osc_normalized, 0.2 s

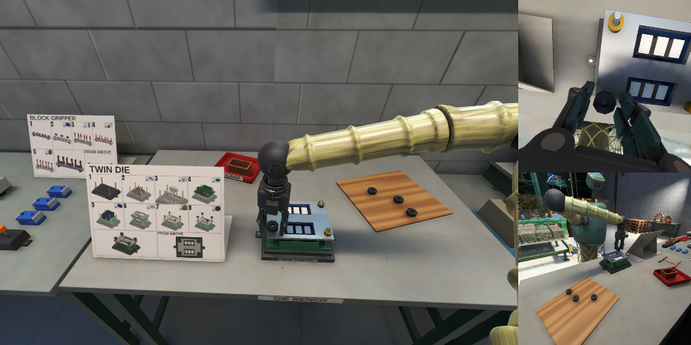R 560 -47 135, 0 0 -100, -21 -98 0, 45. Base. Camera 137 -2 659, 79 -1 -62, -1 -100 0

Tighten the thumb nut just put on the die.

[0.000, 0.000, 0.000, 0.000, 0.000, 0.382, 0.20, 0.000, 0.000, 0.000]
